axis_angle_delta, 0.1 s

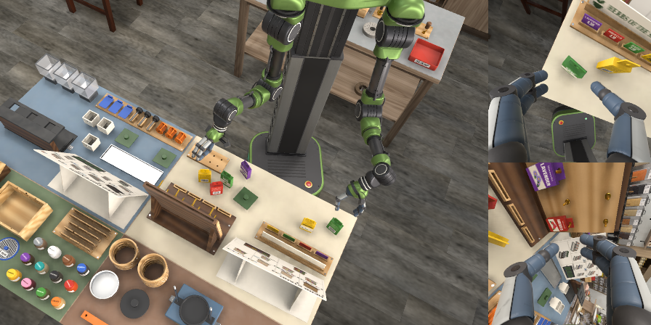R 446 -523 1059, 66 -56 -50, 38 -32 87, 32, tips 0 -25 145, 12 23 146, -12 24 147. L 616 122 953, 40 -17 -90, -15 -98 11, 65, tips 0 42 146, 12 -41 147, -12 -41 147. Base. Camera 1331 -444 2602, -49 6 -87, -1 100 8

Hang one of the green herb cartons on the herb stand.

right position: 0.0 0.0 0.0; gripper: 3.2; thumb: 0.0 0.0 0.0; index: 0.0 0.0 0.0; middle: 0.0 0.0 0.0
left position: -0.8 0.7 -0.4; rotation: 0.01 -0.44 -0.90 12.8; gripper: 6.5; thumb: 0.0 0.0 0.0; index: 0.0 -0.1 0.0
